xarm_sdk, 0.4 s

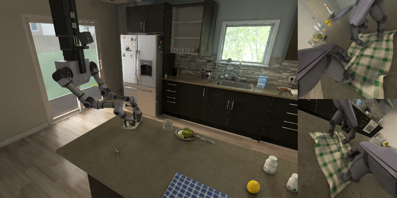R 618 -62 15, -2 4 -100, 76 65 1, 48, tips 15 15 125, 23 78 126, 5 79 125, -11 40 66, -27 38 60. L 642 61 16, -1 -5 -100, -82 58 -2, 48, tips 15 -15 125, 23 -78 125, 5 -79 125, -11 -41 66, -27 -38 59. Base. Camera 1227 -1316 852, -29 88 -37, 95 31 0
right.set_servo_cartesian([617.8, -62.2, 15.5, 179.5, -2.4, 130.4])
right.set_gripper_position(428)
right.move_thumb(15.0, 15.3, 124.8)
right.move_index(23.3, 78.1, 125.7)
right.move_middle(5.0, 79.0, 125.2)
right.move_ring(-11.3, 39.7, 66.1)
right.move_little(-27.0, 37.5, 59.8)
left.set_servo_cartesian([642.2, 61.3, 15.8, -179.0, -2.8, -125.2])
left.set_gripper_position(429)
left.move_thumb(15.2, -15.1, 125.0)
left.move_index(23.3, -78.2, 125.5)
left.move_middle(5.0, -78.9, 125.4)
left.move_ring(-11.4, -40.6, 65.7)
left.move_little(-27.1, -37.9, 59.1)
base.move(0.0, 0.0, 0.0)

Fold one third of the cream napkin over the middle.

right.set_servo_cartesian([615.5, -61.4, 13.5, 179.5, -2.5, 130.3])
right.set_gripper_position(424)
right.move_thumb(14.4, 15.2, 123.8)
right.move_index(23.3, 78.0, 125.7)
right.move_middle(5.0, 78.1, 126.0)
right.move_ring(-11.3, 39.4, 66.1)
right.move_little(-27.0, 37.5, 59.9)
left.set_servo_cartesian([639.4, 61.9, 13.3, -179.0, -2.9, -125.2])
left.set_gripper_position(426)
left.move_thumb(15.3, -15.3, 124.0)
left.move_index(22.9, -77.9, 125.5)
left.move_middle(5.0, -77.9, 125.4)
left.move_ring(-11.4, -40.6, 64.9)
left.move_little(-27.1, -37.9, 59.2)
base.move(-33.1, 35.5, -3.1)
